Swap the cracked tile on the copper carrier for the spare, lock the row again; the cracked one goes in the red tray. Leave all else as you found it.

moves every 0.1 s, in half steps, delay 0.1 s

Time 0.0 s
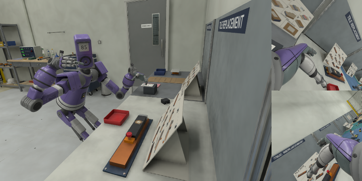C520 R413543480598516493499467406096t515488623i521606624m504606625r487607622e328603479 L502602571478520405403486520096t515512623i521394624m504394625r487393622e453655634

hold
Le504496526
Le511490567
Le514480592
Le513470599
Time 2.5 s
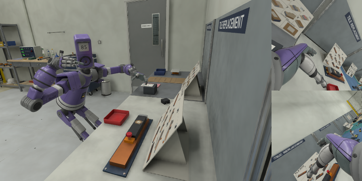C520 R413543480598516493499467406096t515488623i521606624m504606625r487607622e328603479 L502602571478520405403486520096t515512623i521394624m504394625r487393622e459601689

hold
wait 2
B504497498
B510491494
B516485490
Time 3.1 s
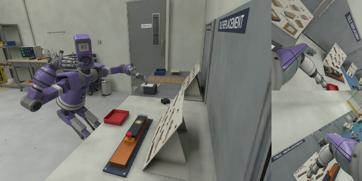C520 R413542479598516493498467406096t515488623i521606624m504606625r487607622e328603478 L503602570477520405403486520096t515512623i521394624m504394625r487393622e460601689

B522480486
B527476483
B531472480
B535468478
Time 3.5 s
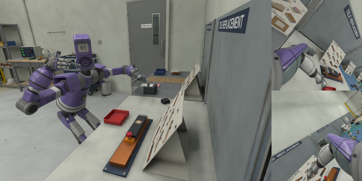C520 R412543464598516488494467406096t515488623i521606624m504606625r487607622e328603469 L506602551473520406404486524096t515512623i521394624m504394625r487393622e467601674

B539465476
B541463474
B541462474
B541461473
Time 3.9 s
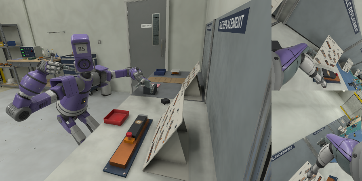C520 R410543439597516481487467406096t515488623i521606624m504606625r487607622e326603451 L510602519466520408406486531096t515512623i521394624m504394625r487393622e480601646

B541462474
B539464475
B536467477
B533469478
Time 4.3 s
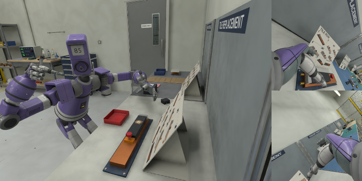C520 R405543411595516473480467408096t515488623i521606624m504606625r487607622e322603428 L511602482459520411409486539096t515512623i521394624m504394625r487393622e493601607

B530473481
B525477484
B520483488
B513488492
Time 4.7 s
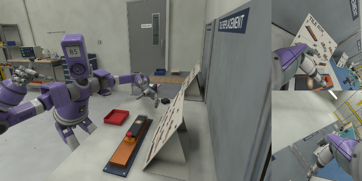C520 R401543396594516469475467409096t515488623i521606624m504606625r487607622e319603418 L510602462455520413411486543096t515512623i521394624m504394625r487393622e497601590

B507494495
hold
hold
hold
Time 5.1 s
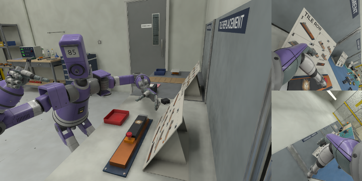C520 R400543393593516468474467409096t515488623i521606624m504606625r487607622e318603414 L510602457454520414412486544096t515512623i521394624m504394625r487393622e499601583

hold
hold
E506502
E525509
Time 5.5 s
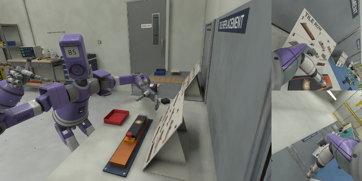C520 R400543393593516468474467409096t515488623i521606624m504606625r487607622e318603414 L510602458454520414411486544096t515512623i521394624m504394625r487393622e499601583

E556520
E590533
E619543
E638550
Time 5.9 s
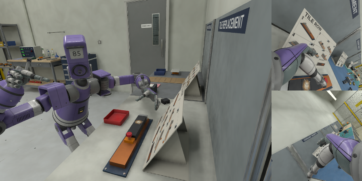C520 R400543393593516468474467409096t515488623i521606624m504606625r487607622e318603414 L510602458454520414411486544096t515512623i521394624m504394625r487393622e499601583

E645552
E640550
E622544
E594534
